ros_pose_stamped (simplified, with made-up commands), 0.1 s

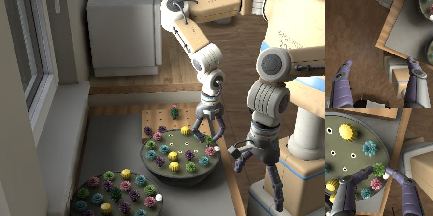R 276 -183 122, 0 0 -100, -94 34 0, 26, tips 0 -21 145, 0 22 146. L 419 234 299, 0 0 -100, 0 -100 0, 126, tips 0 75 146, 0 -74 147. Base. Camera 956 805 982, -39 -76 -53, -88 47 -2
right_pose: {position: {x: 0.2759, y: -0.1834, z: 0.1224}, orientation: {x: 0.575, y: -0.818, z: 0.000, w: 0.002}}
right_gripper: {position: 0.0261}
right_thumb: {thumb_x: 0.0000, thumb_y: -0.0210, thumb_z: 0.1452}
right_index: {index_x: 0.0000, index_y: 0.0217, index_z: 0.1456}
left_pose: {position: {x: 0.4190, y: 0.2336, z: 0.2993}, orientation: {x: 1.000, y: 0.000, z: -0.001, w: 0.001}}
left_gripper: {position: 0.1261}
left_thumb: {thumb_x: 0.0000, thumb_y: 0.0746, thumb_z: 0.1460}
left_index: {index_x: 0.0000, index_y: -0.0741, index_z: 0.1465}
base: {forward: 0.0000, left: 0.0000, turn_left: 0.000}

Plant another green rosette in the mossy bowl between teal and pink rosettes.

right_pose: {position: {x: 0.2761, y: -0.1831, z: 0.1161}, orientation: {x: 0.575, y: -0.818, z: 0.000, w: 0.002}}
right_gripper: {position: 0.0114}
right_thumb: {thumb_x: 0.0000, thumb_y: 0.0033, thumb_z: 0.1345}
right_index: {index_x: 0.0000, index_y: -0.0126, index_z: 0.1283}
left_pose: {position: {x: 0.4191, y: 0.2336, z: 0.2992}, orientation: {x: 1.000, y: 0.000, z: -0.001, w: 0.000}}
base: {forward: 0.0001, left: 0.0002, turn_left: 0.000}
